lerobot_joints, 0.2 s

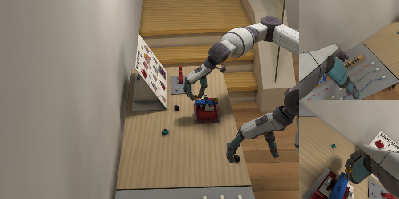R joints 131 67 -90 116 66 -67 49, 748 -298 121, 2 -1 -100, 100 9 2, 16, tips 21 38 153, 34 74 155, 9 75 154. L joints 96 64 -11 117 74 -113 32, 613 431 351, 0 0 -100, -100 0 0, 119, tips 21 14 152, 30 -130 154, 6 -130 154. Torso joints 288. Base. Camera 873 1467 1257, 5 -84 -54, -100 -2 -7
{"right_j1.pos": 131.1, "right_j2.pos": 67.0, "right_j3.pos": -90.4, "right_j4.pos": 116.1, "right_j5.pos": 66.0, "right_j6.pos": -66.8, "right_j7.pos": 48.8, "right_grip.pos": 14, "right_thumb_x.pos": 21.4, "right_thumb_y.pos": 37.8, "right_thumb_z.pos": 153.3, "right_index_x.pos": 34.2, "right_index_y.pos": 74.1, "right_index_z.pos": 154.8, "right_middle_x.pos": 8.9, "right_middle_y.pos": 74.6, "right_middle_z.pos": 154.5, "left_j1.pos": 96.4, "left_j2.pos": 63.8, "left_j3.pos": -10.8, "left_j4.pos": 116.8, "left_j5.pos": 74.0, "left_j6.pos": -113.2, "left_j7.pos": 31.5, "left_grip.pos": 100, "left_thumb_x.pos": 21.4, "left_thumb_y.pos": 13.5, "left_thumb_z.pos": 151.9, "left_index_x.pos": 29.9, "left_index_y.pos": -129.6, "left_index_z.pos": 153.6, "left_middle_x.pos": 5.8, "left_middle_y.pos": -130.1, "left_middle_z.pos": 154.5, "t1.pos": 287.6, "forward.pos": 0.0, "left.pos": 0.0, "turn_left.pos": 0.0}

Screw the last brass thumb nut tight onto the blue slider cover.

{"right_j1.pos": 130.5, "right_j2.pos": 68.3, "right_j3.pos": -90.1, "right_j4.pos": 116.2, "right_j5.pos": 68.2, "right_j6.pos": -65.3, "right_j7.pos": 45.1, "right_grip.pos": 1, "right_thumb_x.pos": 22.4, "right_thumb_y.pos": 50.0, "right_thumb_z.pos": 150.4, "right_index_x.pos": 32.8, "right_index_y.pos": 67.3, "right_index_z.pos": 152.6, "right_middle_x.pos": 9.1, "right_middle_y.pos": 68.9, "right_middle_z.pos": 152.5, "left_j1.pos": 96.6, "left_j2.pos": 63.7, "left_j3.pos": -10.9, "left_j4.pos": 116.8, "left_j5.pos": 74.0, "left_j6.pos": -113.4, "left_j7.pos": 31.5, "left_grip.pos": 100, "left_thumb_x.pos": 21.4, "left_thumb_y.pos": 13.5, "left_thumb_z.pos": 151.9, "left_index_x.pos": 29.9, "left_index_y.pos": -129.6, "left_index_z.pos": 153.6, "left_middle_x.pos": 5.8, "left_middle_y.pos": -130.1, "left_middle_z.pos": 154.5, "t1.pos": 287.0, "forward.pos": 0.0, "left.pos": 0.1, "turn_left.pos": 0.0}
